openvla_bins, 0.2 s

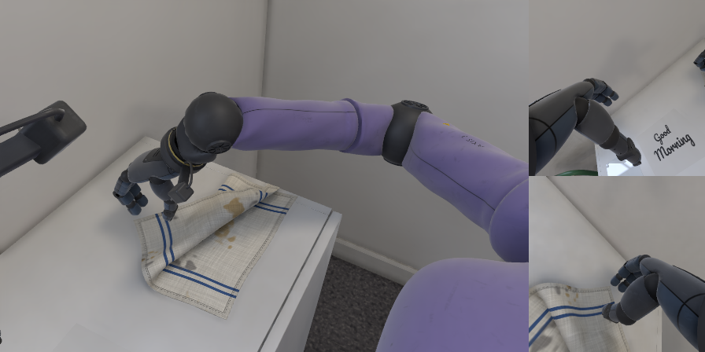R -169 49 631, -6 73 68, -94 -27 21, 34, tips 17 16 105, 26 65 106, 7 65 106. L -215 76 263, -6 73 68, 89 34 -29, 83, tips 17 11 104, 26 -92 107, 7 -92 107. Camera 1324, 6 -73 -68

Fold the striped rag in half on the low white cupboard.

126 141 140 128 129 131 105 128 128 128 128 128 128 128 128 128 128 128 128 128 128 128 255 128 128 128 128 128 128 128 128 128
